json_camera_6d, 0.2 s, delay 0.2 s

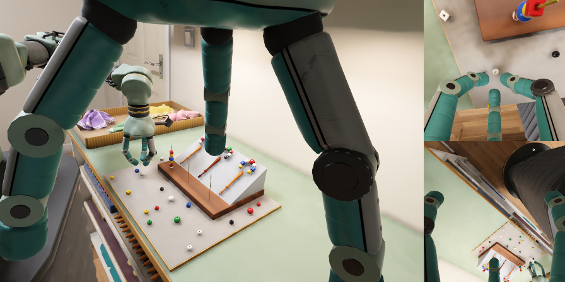R -9 32 142, -7 91 41, -78 -30 54, 142, tips 0 -82 147, 71 41 147, -71 41 147. L -220 59 777, -7 91 40, 85 27 -46, 18, tips 0 18 147, 15 -9 147, -15 -8 147. Base. Camera 448, 7 -91 -41
{"right": {"position": [-0.009, 0.032, 0.142], "rotation": [-0.616, 0.282, -0.736, -0.785, -0.303, 0.541], "gripper": 0.142, "thumb": [0.000, -0.082, 0.147], "index": [0.071, 0.041, 0.147], "middle": [-0.071, 0.041, 0.147]}, "left": {"position": [-0.220, 0.059, 0.777], "rotation": [0.524, -0.310, 0.793, 0.848, 0.269, -0.456], "gripper": 0.018, "thumb": [0.000, 0.018, 0.147], "index": [0.015, -0.009, 0.147], "middle": [-0.015, -0.008, 0.147]}, "base": [0.000, 0.000, 0.000]}

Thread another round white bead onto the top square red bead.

{"right": {"position": [-0.009, 0.032, 0.142], "rotation": [-0.615, 0.283, -0.736, -0.785, -0.303, 0.540], "gripper": 0.142, "thumb": [0.000, -0.082, 0.147], "index": [0.071, 0.041, 0.147], "middle": [-0.071, 0.041, 0.147]}, "left": {"position": [-0.221, 0.083, 0.786], "rotation": [0.557, -0.304, 0.773, 0.828, 0.281, -0.486], "gripper": 0.018, "thumb": [0.000, 0.018, 0.147], "index": [0.015, -0.009, 0.147], "middle": [-0.015, -0.008, 0.147]}, "base": [0.000, 0.000, 0.000]}
